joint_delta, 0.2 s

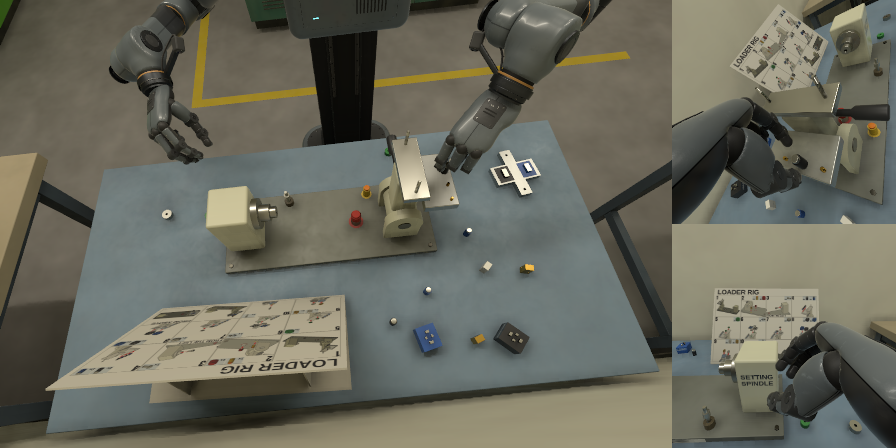R joints -42 37 40 129 -91 47 -172, 398 -352 193, 40 54 -74, 91 -33 26, 29, tips 17 24 124, 26 69 125, 6 70 125, -13 40 66. L joints 33 66 -20 130 75 -72 14, 519 148 223, 2 -5 -100, -70 71 -5, 18, tips 17 -23 124, 26 -70 125, 6 -43 75, -13 -40 67. Torso joints 572. Base. Camera 851 -77 752, -40 -1 -92, 10 99 -5

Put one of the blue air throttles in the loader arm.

R500500500500499500501501t500500500i500500500m500500500r500500500 L501515531470543491462499t500500500i500501500m500500500r500500500 B500500500
